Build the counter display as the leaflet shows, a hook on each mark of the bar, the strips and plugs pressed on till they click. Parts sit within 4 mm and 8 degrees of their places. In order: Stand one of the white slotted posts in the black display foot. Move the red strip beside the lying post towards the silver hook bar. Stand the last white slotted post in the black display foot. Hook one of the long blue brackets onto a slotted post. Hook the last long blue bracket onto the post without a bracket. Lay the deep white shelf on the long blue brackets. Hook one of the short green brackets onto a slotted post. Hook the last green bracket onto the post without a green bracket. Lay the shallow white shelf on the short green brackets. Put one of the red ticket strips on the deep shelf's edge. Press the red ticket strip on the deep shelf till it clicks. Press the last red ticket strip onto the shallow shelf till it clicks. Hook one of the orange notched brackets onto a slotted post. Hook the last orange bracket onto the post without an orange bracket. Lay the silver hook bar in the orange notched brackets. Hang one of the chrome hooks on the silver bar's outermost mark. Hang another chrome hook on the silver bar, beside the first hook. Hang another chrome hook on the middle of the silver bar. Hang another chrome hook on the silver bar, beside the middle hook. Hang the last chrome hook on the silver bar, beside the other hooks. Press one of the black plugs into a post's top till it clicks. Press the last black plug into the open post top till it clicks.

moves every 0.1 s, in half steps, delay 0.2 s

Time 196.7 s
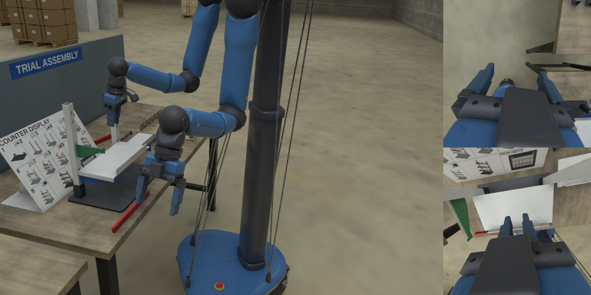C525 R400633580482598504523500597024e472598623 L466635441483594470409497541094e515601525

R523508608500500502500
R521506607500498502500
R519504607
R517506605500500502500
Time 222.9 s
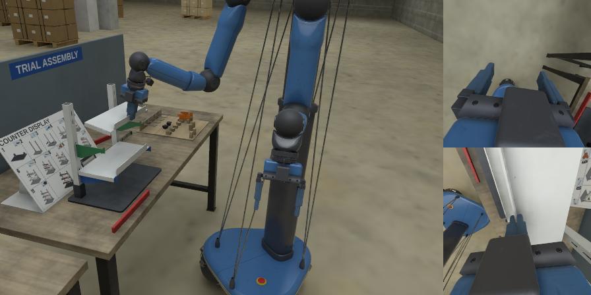C525 R416628580482598502405482526003e491595620 L545635442492594466401497517094e570601536

R478510479
R479508493498500498500
R486510500
R494510501
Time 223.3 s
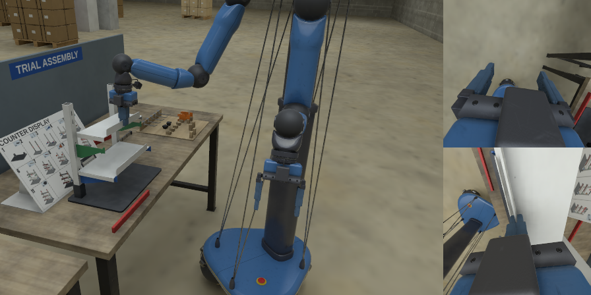C525 R412631572497600495403498526003e481590615 L545635442492594466401497517094e570601536

R496508501
R494508499
R493506493
R491502489
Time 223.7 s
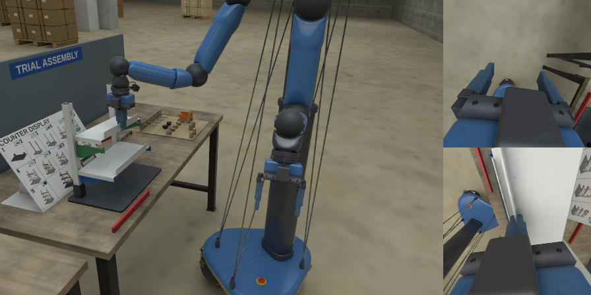C525 R410634571498600495403499526003e479589615 L545635442491594466401497517094e570601536

R491500489502500502500
R493500491504500502500
R495500493504500502500
R494500497504500502500
